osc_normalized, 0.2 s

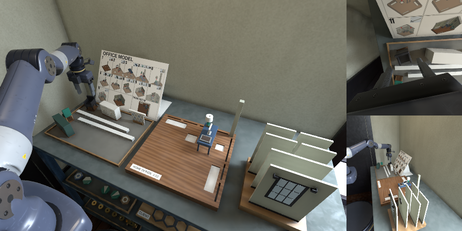R 647 354 118, 0 0 -100, 18 -98 0, 68. Base. Camera 56 -373 660, 71 28 -65, 37 -93 1

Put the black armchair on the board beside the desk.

[0.006, 0.004, -0.058, 0.000, 0.000, 0.000, -0.19, 0.000, 0.000, 0.000]
